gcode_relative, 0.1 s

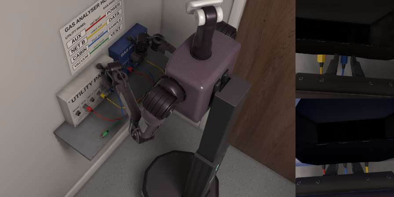R 518 -186 108, 23 1 -97, 3 -100 0, 28. L 512 50 107, 23 1 -97, 2 -100 0, 28. Base. Camera -293 791 1531, 35 -47 -81, -79 -61 1

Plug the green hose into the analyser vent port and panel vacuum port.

T1 G91 G1 X-1.6 Y0.2 Z3.1
T2 G91 G1 X-0.2 Y0.0 Z3.0
